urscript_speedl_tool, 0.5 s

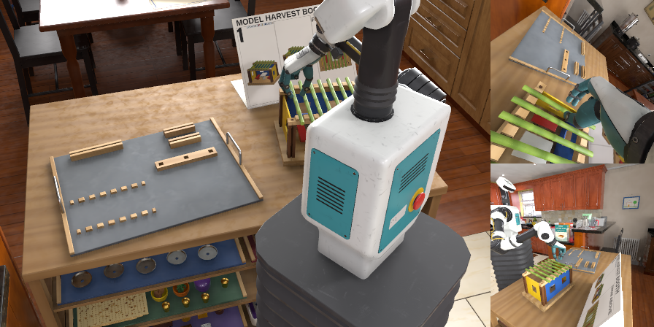R 134 883 1386, 0 100 0, -100 0 -9, 18, tips 15 30 125, 24 63 125, 7 64 125, -10 42 64, -21 39 58. Base. Camera 1076, -1 64 77, 100 2 0

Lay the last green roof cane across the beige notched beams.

speedl(in_tool([0.017, 0.001, -0.102, 0.00, 0.00, 0.00]), a=5)
rq_move(122)
set_thumb([0.000, -0.024, 0.000])
set_index([0.000, 0.027, 0.000])
set_middle([0.000, 0.029, 0.000])
set_ring([0.000, -0.003, 0.004])
set_little([0.000, 0.000, 0.002])
set_base([0.000, 0.000, 0.000])
